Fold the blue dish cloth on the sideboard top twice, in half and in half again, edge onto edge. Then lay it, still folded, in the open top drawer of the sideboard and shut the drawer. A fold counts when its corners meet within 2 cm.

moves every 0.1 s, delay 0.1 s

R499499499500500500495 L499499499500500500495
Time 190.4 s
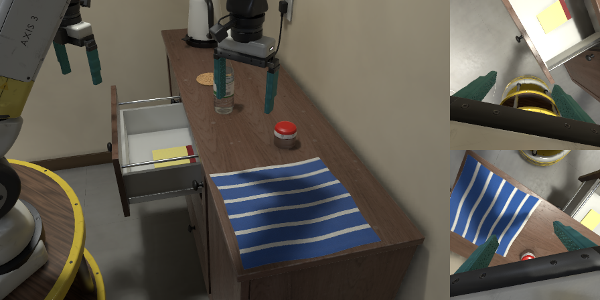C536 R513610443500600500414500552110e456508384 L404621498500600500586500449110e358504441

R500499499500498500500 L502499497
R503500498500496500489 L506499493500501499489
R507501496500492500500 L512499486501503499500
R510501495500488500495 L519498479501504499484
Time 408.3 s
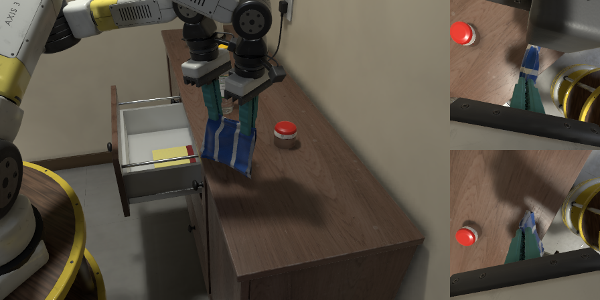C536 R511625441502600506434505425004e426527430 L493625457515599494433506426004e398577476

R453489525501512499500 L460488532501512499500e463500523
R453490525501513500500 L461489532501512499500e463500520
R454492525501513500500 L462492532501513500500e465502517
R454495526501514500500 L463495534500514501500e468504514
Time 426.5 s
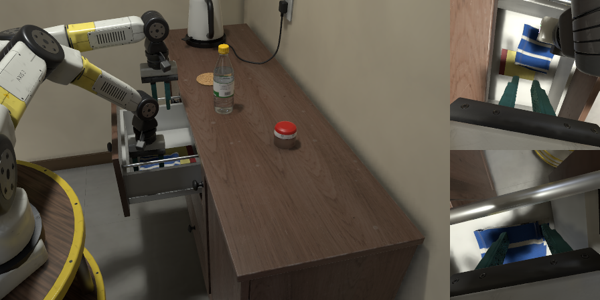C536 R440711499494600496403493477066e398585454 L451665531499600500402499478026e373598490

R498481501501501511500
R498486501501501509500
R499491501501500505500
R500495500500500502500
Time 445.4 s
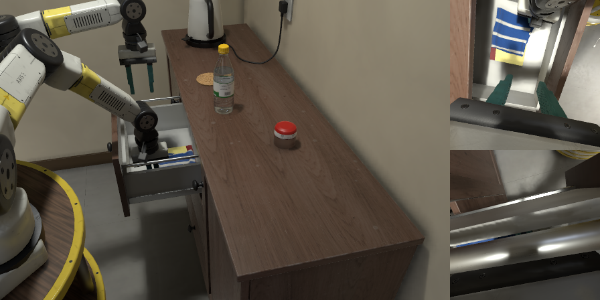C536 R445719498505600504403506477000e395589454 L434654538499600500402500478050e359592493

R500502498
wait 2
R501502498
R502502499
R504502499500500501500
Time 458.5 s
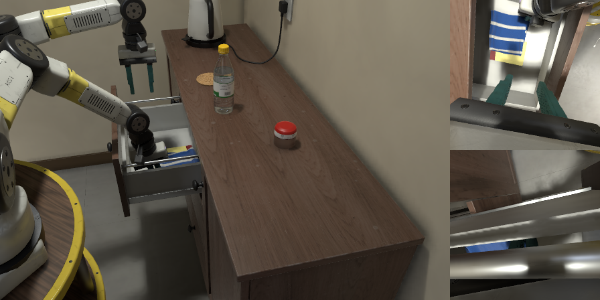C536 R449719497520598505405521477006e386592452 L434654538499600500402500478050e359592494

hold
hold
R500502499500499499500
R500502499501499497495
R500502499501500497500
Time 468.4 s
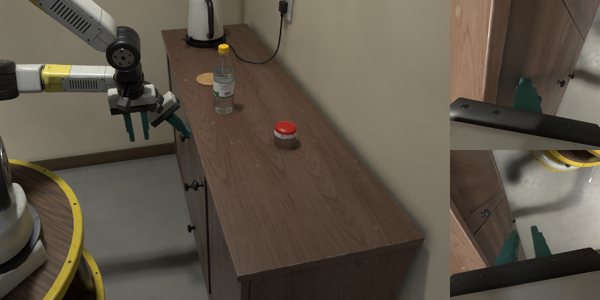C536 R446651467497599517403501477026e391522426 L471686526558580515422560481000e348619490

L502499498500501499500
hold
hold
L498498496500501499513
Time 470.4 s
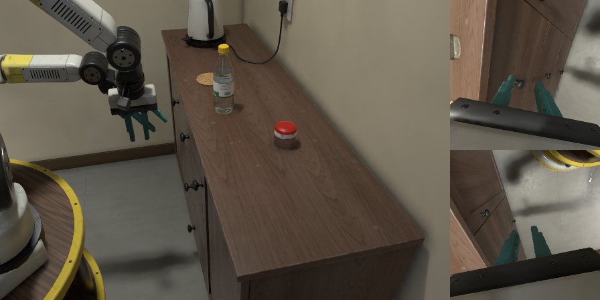C536 R445650467497599517403501477026e391522425 L449674520559579514423561482040e324614490

hold
hold
hold
hold
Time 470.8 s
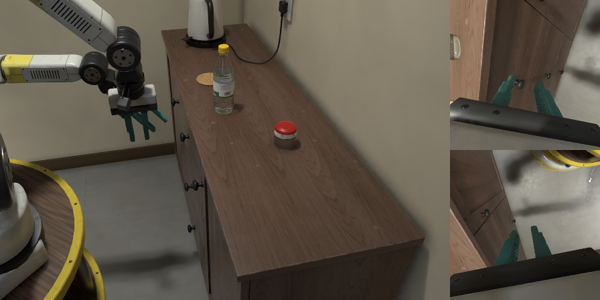C536 R445650467497599517403501477026e391522425 L449674520559579514423561482040e324614490

done
